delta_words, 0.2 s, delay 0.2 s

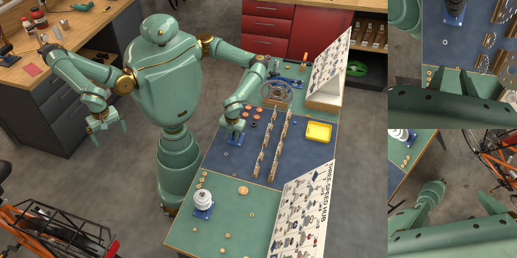R -402 873 797, 0 100 0, -82 0 -57, 110. L 100 1097 950, 0 100 0, 90 0 -43, 36. Base. Camera 2143, -6 73 68, 100 8 0

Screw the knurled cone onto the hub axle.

R down 1 near 2 tipaway 0 L down 1 near 2 tipaway 0 B484502528
